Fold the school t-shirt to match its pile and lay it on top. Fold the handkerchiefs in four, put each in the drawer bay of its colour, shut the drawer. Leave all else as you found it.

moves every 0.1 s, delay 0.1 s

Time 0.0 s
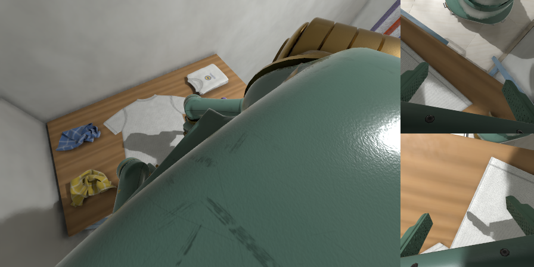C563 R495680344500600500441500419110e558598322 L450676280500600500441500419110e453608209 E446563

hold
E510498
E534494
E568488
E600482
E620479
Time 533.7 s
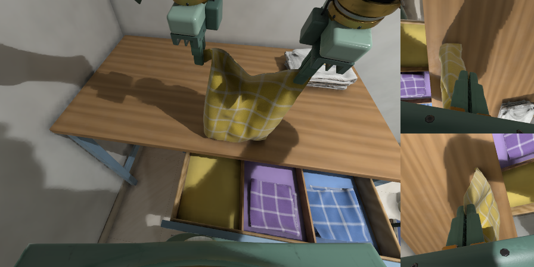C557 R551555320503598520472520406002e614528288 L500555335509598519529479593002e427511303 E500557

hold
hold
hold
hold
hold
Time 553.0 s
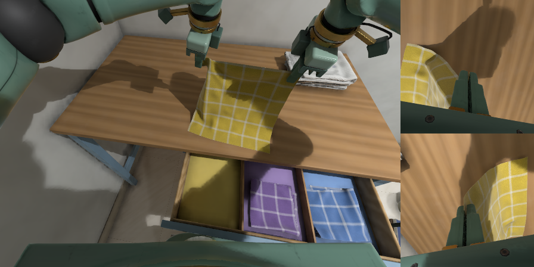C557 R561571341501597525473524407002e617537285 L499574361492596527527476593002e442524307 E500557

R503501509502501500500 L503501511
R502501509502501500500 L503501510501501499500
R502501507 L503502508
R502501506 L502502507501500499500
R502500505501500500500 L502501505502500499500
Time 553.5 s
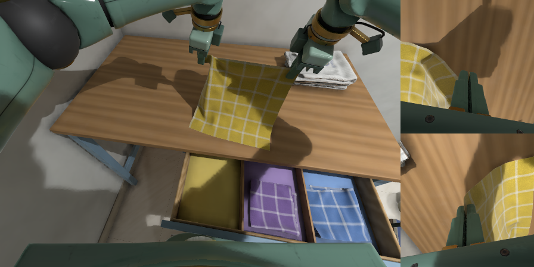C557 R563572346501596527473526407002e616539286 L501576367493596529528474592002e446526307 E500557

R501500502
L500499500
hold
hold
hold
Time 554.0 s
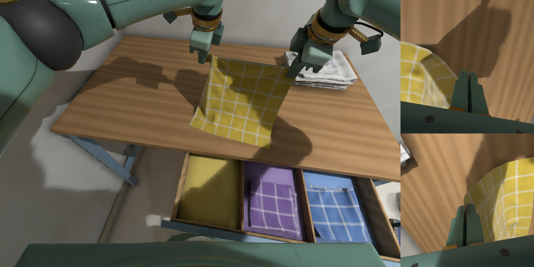C557 R563573347501596528473527408002e616540286 L502576368494595530528473592002e447527307 E500557

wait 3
R501501500 L501502500
R502504501500501499500 L503504501499501500500
R503507502499501499500 L504507501
R503509502498501500500 L504509502499500500500
R504511501 L504511502499500501500
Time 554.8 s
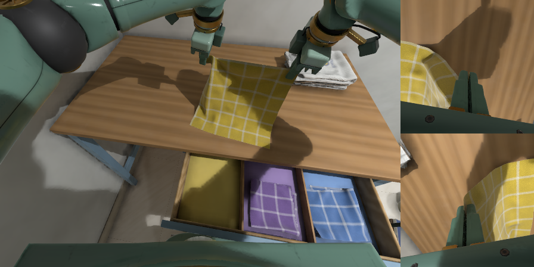C557 R564574348502596527472526408002e615540287 L503577368494596529529474592002e448528307 E500557

R504512500499501500500 L505512501498501501500
R504513499 L504513499
R503513497499500500500 L503514498
R503514495 L502514496
R503514493 L502514493
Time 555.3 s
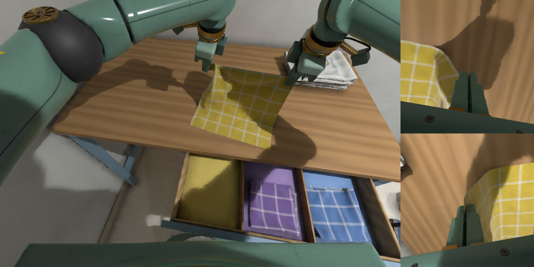C557 R566581348502597524471524407002e616544286 L505585369494596527530476593002e452532307 E500557

R502512491501500499500 L501513491501500500500
R500509490502500499500 L500510490502500499500
R497508488503500499500 L497508488503500499500
R495508486503500499500 L495507486503500499500
R494507486503500499500 L495507485503500499500
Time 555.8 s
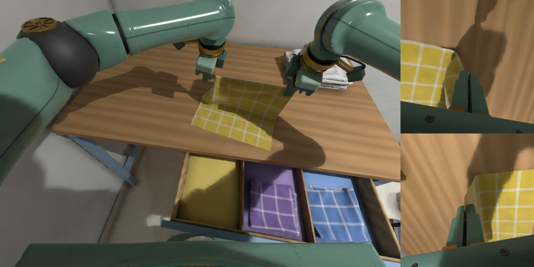C557 R566588343503596527471527408002e619547282 L505591364494595530529473592002e447535308 E500557

R494508485503500499500 L494508486503500499500
R495509485503500499500 L495508486503500499500
R496509486504500499500e502509494 L496508487503500499500
R497509488503500499500 L497507488503500499500
R497508489503500499500 L497507489503500499500
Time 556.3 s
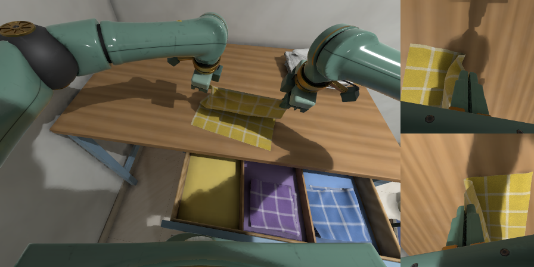C557 R563592336505594533472533410002e621550279 L503595357496593536529467590002e438537308 E500557

R497507491503500499500 L497506491503500499500
R497506491503500499500 L497506492502500499500
R498505493 L498505493502500499500
R499503495502500499500 L499504495
R500502497 L499502497
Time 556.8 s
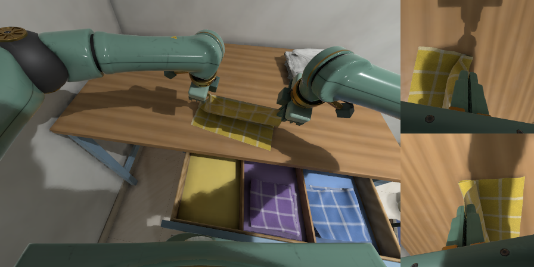C557 R562596332507593537473538412002e622552277 L501599352498592540528462588002e434538308 E500557

hold
hold
hold
R501496500 L501496500
R502493501499501501500 L502493501500501500500
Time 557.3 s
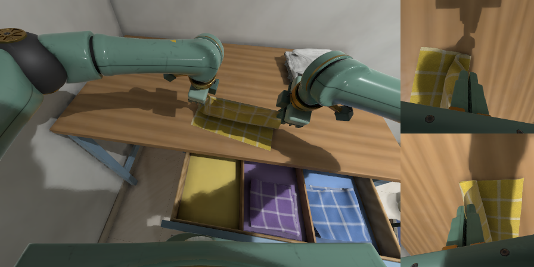C557 R562597331507592538473539412002e622553276 L501599352498591540528462588002e433538308 E500557

R503490502499502501500 L503491502499502500500
R504489504499502500500 L504490504499502501500
R504487505499502500500 L505488506499502501500
R504487505498503500500 L506487506499503500500
R505486506498503501500 L506487507499503500500
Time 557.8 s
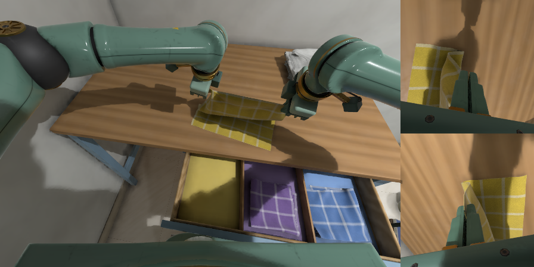C557 R564591333507593536470537412002e622550277 L503594354499592539531464588002e436536308 E500557

R505486507498503501500 L506488509499503501500
R505487508 L508489510498502501500
R505488509499502500500 L507490511498502500500
R505488510499501500500 L506491513499501500500
R504487511499501501500 L506491515499500500500
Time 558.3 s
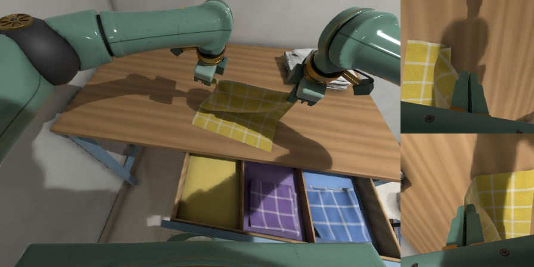C557 R567585337508594533465533412002e622546279 L506589359499594535536467587002e441534308 E500557

R504489511498500501500 L507492516499500501500
R504493511 L506495516
R505497512 L506499515
R505501512 L505502514
R505504511 L505507514
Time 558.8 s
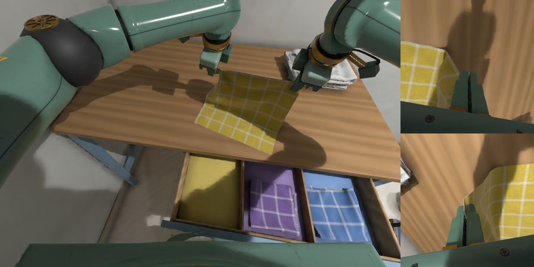C557 R569581344507595530465531412002e620544281 L510587368498594534536469588002e450534307 E500557

R505506511501500500500 L505511513
R504507510502501500500 L505512511502500499500
R503508508502501499500 L505512510
R503508506502500499500 L504512508502500499500
R503509505 L503512507502500500500
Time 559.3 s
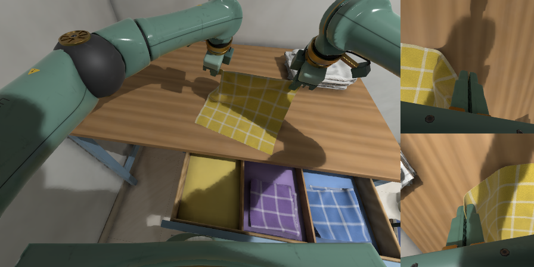C557 R571585349508594532465533412002e619547282 L512593374499594535535468588002e459538306 E500557

R502509503502500500500 L503511505502500500500
R501508502 L503510503502500499500
R501506501502500499500 L502508502
R501505501 L501507502
L501504501501500500500
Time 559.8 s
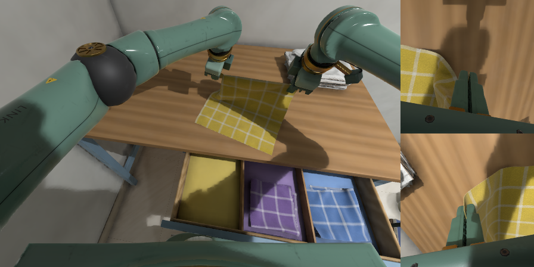C557 R572590351509593535465536413002e619550281 L514598377500593537535465587002e462542305 E500557

hold
hold
hold
hold
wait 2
R500498496500501500500 L500498498500501500500
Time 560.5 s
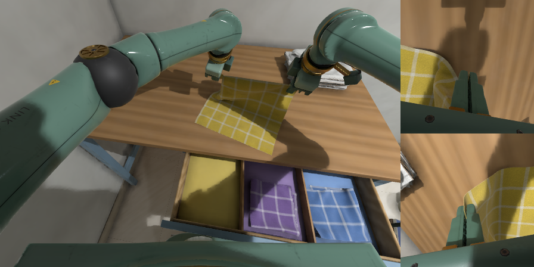C557 R572590351509593535465536413002e619550281 L514599377500592538535464587002e463542304 E500557

R501497493 L500497495500502500500
R502496490500502500500 L500495493500502500500
R502495489500503500500 L501494492500503500500
R501495487500504500500 L502494492500504500500
R500496486500504500500 L502495491500504500500
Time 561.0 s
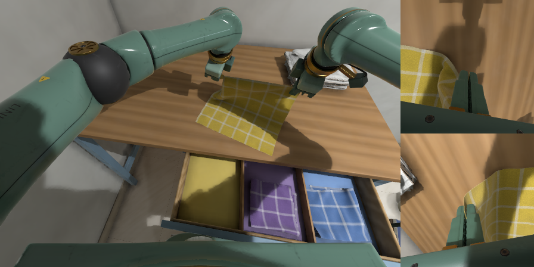C557 R573588347510593535462536415002e620549280 L515597374501592538539464585002e459542305 E500557

R500497485500505500500 L502496490500504500500
R499498484499505500500 L502497489500504500500
R497500484 L500499488e488495502
R494502484500501500500 L497500487500501499500
R492504484501500500500 L494501486
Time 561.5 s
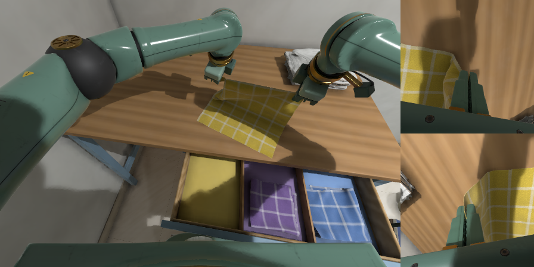C557 R572588339512593533457535417002e623547277 L515596369504592539544464582002e454540307 E500557

R490505484501500499500 L491502486
R491506485501500499500 L491503486501500500500
R492507485 L492503486
R493508484501500499500 L494505486501501499500
R494509484502500499500 L495506486502501499500
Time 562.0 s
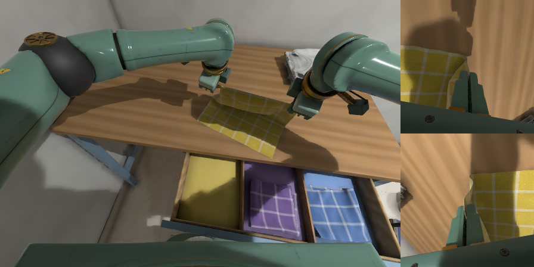C557 R568591331513593535457538418002e623548276 L511597362505592540543462582002e444540308 E500557

R494510485502500499500 L495508486502500499500
R495511486502500499500 L495508487502500499500
R494512487502500499500 L495509488502500499500
R494511489502500499500 L495508489502500499500
R495511491502500499500 L496508491
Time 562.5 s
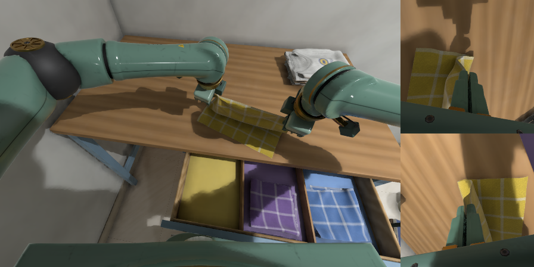C557 R565597324515591539458542419002e624551275 L509602355507590544543458580002e437542308 E500557

R496510492502500499500 L496507492501500499500
R497509493 L496507493501500499500
R497509493501500500500 L497506494501500499500
R497508495501500500500 L498505495501500500500
R498506496501500499500 L498504497501500500500
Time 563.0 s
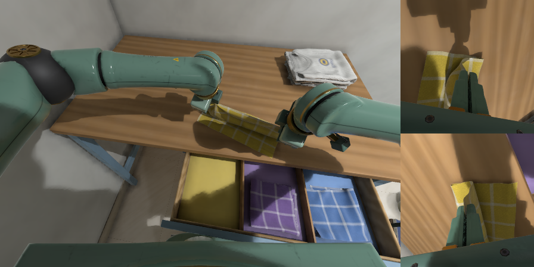C557 R563602320516590541458544421002e623554274 L507606351508589545542456579002e433544307 E500557

R499503497
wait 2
R500500500
R500499500 L501499500
R500498501 L501497502
R501496501500501501500 L503494503500501500500
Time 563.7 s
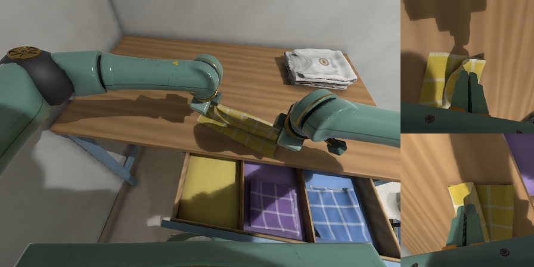C557 R563604319517589542459545421002e622555275 L507607351508589546542455579002e433545307 E500557

R502494502500502501500 L504492505500502500500
R502493503499502500500 L505490506500502500500
R503492503499502500500 L505489507500502500500
R503491504499502500500 L506489508500502500500
R504491505499503501500 L507488509500502500500
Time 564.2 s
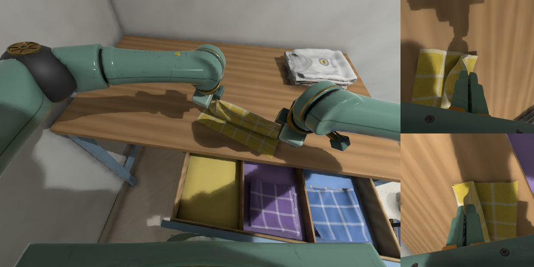C557 R564601321517590540456544421002e623554275 L509603354509589545544456578002e435543307 E500557

R505492506 L507488510500502500500
R505491507499502501500 L507488511500503500500
R505491507499502500500 L508488512
R505491507499502500500 L507488512499501501500
R505491508 L508488512
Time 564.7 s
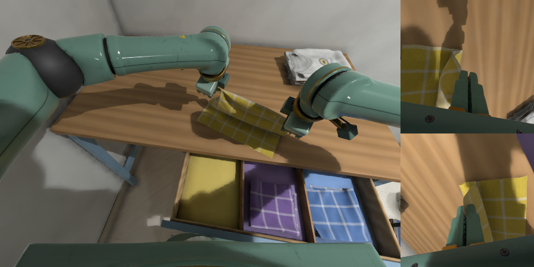C557 R566597324518591538453541422002e623551276 L513597360511589544548456576002e439541308 E500557

R505491508499500501500 L509489512499500501500
R505492508 L509490513
R505494509499500501500 L508492514499500500500
R505495509499500501500 L508495514
R505496509499500501500 L509499514499500501500
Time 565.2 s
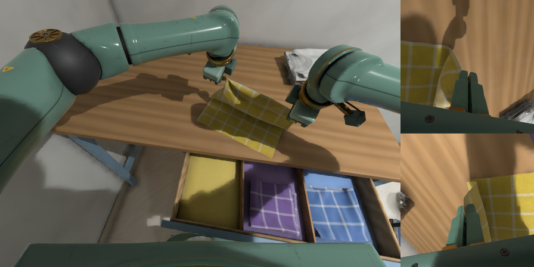C557 R569593329517592536452539422002e624549276 L517592367510590542548459577002e448539308 E500557

R505497508 L510503514
R505498507499500501500 L510506513
R503498506 L509508512
R503499505 L508509509
R502500504 L506510506
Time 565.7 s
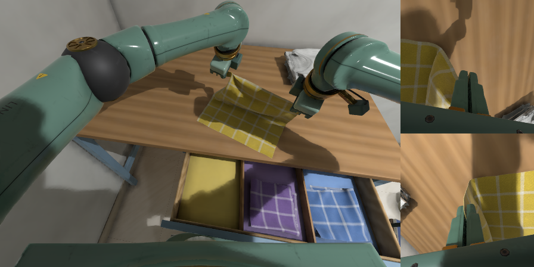C557 R571591333515593534451537421002e624548276 L522594374509591540549461578002e461541305 E500557

R502500503 L504509504
R502500503 L503509503501500500500
R502500502 L502508502
L501506501
R500500500
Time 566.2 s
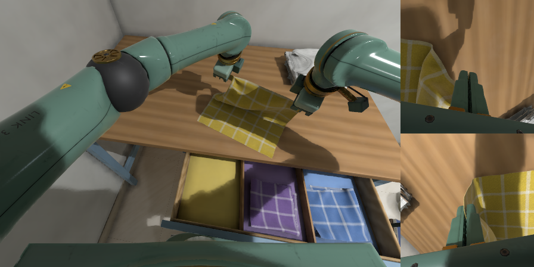C557 R572592335515593534451537421002e624548276 L524599377509591541549460578002e468543302 E500557

hold
L500500499
hold
hold
hold
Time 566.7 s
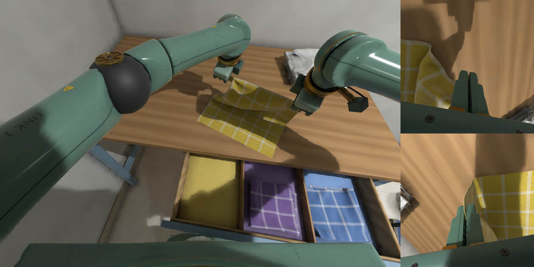C557 R572592335515593534451537421002e624548276 L524600377509591541549460578002e469544302 E500557

hold
R501498500 L501495502501501499500
R501498501 L503490504501501498500
R501497502 L504488506501501497500
R501497503 L504489507501501496500
R502498503 L503492507501501496500
R502500503 L503497505502501497500
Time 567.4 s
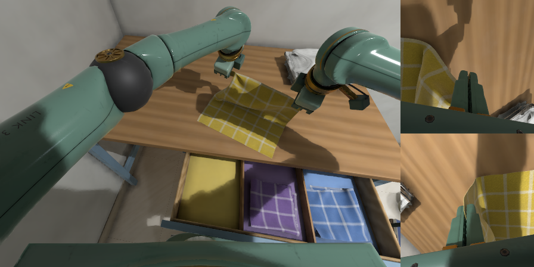C557 R573591336515593534451537421002e623548276 L526596379513590542548457576002e470542302 E500557

R502501503 L503503504502501498500
R501501503 L503508502
R500501502 L502510501501500499500
R500500502 L500510501
R500500501 L499507501
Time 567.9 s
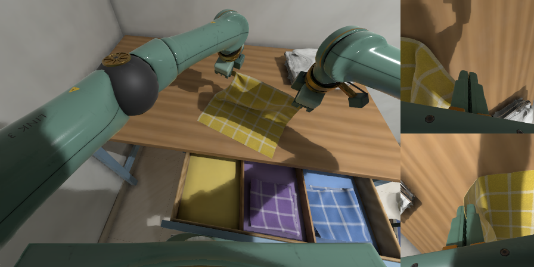C557 R574592338515593534451537421002e623549276 L527598381517588544548454575002e472544301 E500557

hold
hold
hold
hold
hold
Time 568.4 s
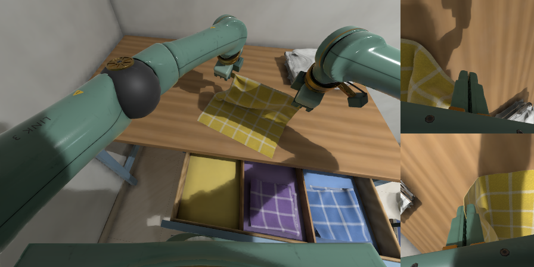C557 R574592338515593534451537421002e623549276 L527600381517588544547454575002e473545300 E500557

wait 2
R500496499 L499501497
R499493498 L497504494501500500500
R498492496 L495506491
R497492494 L494507489501500500500e475501509
R497493493 L494507488501500500500
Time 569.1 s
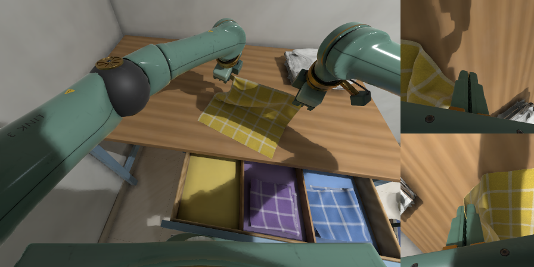C557 R574590338515593534451537421002e623548276 L526601379517588545547453574002e466546303 E500557

R496495492 L494507486501499500500
R494499490 L493506485502499500500
R493502488500500499500 L492506485
R492504486501500499500 L492505485502500499500
R492505485 L492506485502500499500
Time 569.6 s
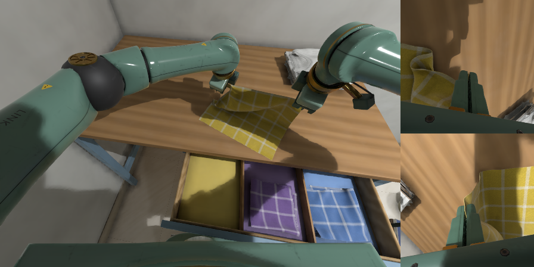C557 R571588333516593534451538421002e624546276 L523605372516586548546450573002e454546306 E500557

R493506485501501499500 L492505486502500500500
R494508486 L491505486502499500500
R493510487501500499500 L490505487502499499500
R493511487 L491505487502500499500
R493511488502500499500 L491504488503500499500
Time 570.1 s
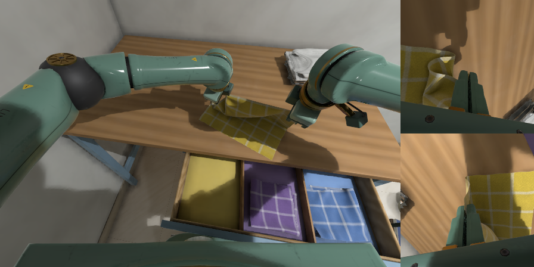C557 R567592326517592536452540422002e623548276 L518608365517584552545447572002e444547307 E500557

R494512488 L492504488
R494512489501500499500 L493504488502500499500
R495513489501500499500 L493504488503500499500
R496512490 L493504489503500499500
R496512491501500500500 L494503490502500499500
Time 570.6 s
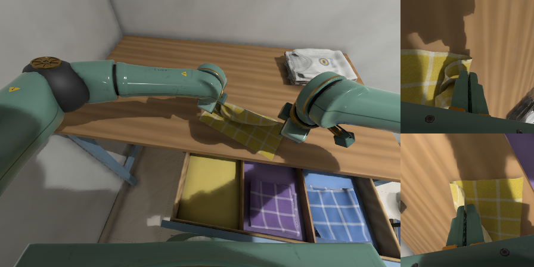C557 R564599320519590538452543423002e622552276 L514610359518581556544442569002e437549307 E500557

R496511493502500500500 L494503492502500499500
R496510494 L495503494502500499500
R498508495501500499500 L496503496
R499506497 L498502496501500499500
R499503498
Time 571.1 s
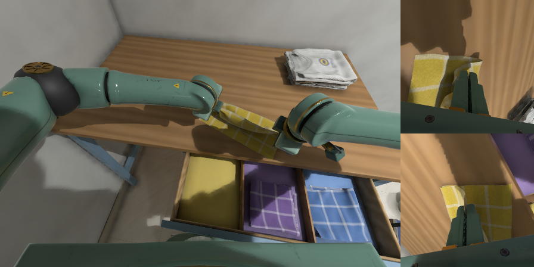C557 R562605316519589540453545424002e622555276 L512612355520579558543439567002e432551306 E500557

hold
hold
hold
R499500496 L500500498501501499500
R498500493500501500500 L500501497501502499500
R496501490500502500500 L500501495501502498500
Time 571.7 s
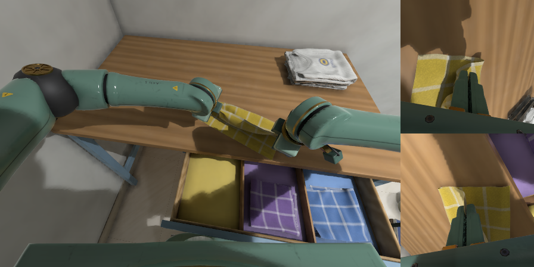C557 R562606316520589541453545424002e621556276 L511613354521578559542438566002e431552306 E500557

R495503488500502500500 L500501495502503497500
R496505489500503500500 L500501495503504497500
R497505491 L500502494502504497500
R497506493500502500500 L499502494502503497500e491502498
R498508495 L498502494502502497500e491502498
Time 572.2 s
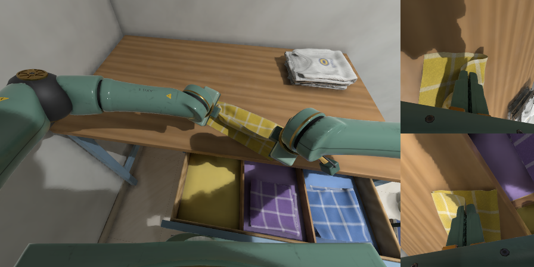C557 R560608310521589540450545426002e620557277 L512614352528575560543434562002e427554305 E500557

R498510496 L497502495502502497500
R498512496 L496502495502501497500
R499511497 L497502496501501497500
R500508499 L497501497501501498500
R500505500 L498501498
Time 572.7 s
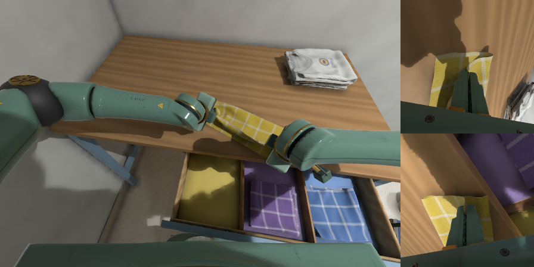C557 R559613308522589540449545427002e619561277 L510615349533571561541430559002e423556303 E500557

hold
hold
R500499499
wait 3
L500498499500500500515
L500496499500500500514
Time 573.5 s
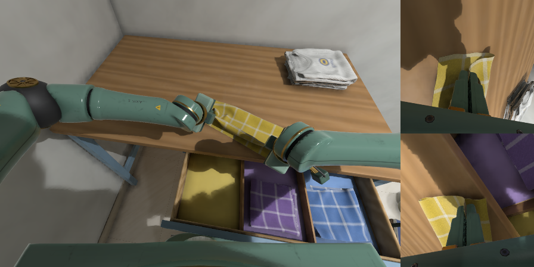C557 R559615308521589540449545427002e619562276 L510615349534571562541430558002e422556303 E500557

L500497500
hold
hold
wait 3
L498498498499500500500
L496497496498501501500
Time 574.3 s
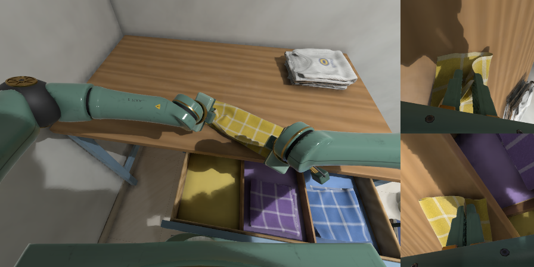C557 R559615308521589540449545427002e619562276 L510615349534571562541430558016e422556303 E500557

L493496494496501502500
L490496492493501502500
L487494491491502503500
L485492491490503504500
L486490493488502505500
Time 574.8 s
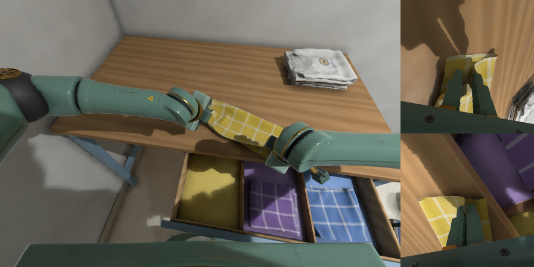C557 R559615308521589540449545427002e619562276 L505613345533578554545437563016e418551303 E500557

L489489495487502505500
L492487497486502506500
L493485499486501506500
L495483500487501506500
L496483501488501506500
